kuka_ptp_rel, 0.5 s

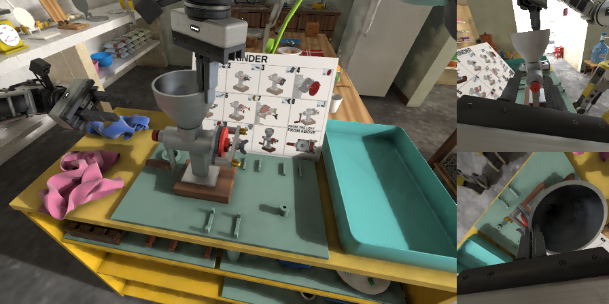R joints 117 -12 -103 51 -56 90 -88, 460 115 291, -1 7 -100, 52 85 6, 2. L joints 83 58 -106 48 8 102 51, 484 329 227, -2 -100 0, -94 2 -33, 40. Torso joints 431. Base. Camera 122 15 470, 73 13 -67, 18 -98 0

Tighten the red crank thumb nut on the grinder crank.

R: PTP_REL {A1 -0.65, A2 -0.40, A3 -0.20, A4 -0.75, A5 0.03, A6 0.33, A7 -0.35}
R: GRIP(19.8)
L: PTP_REL {A1 -0.04, A2 -0.09, A3 0.00, A4 -0.17, A5 0.03, A6 0.07, A7 0.01}
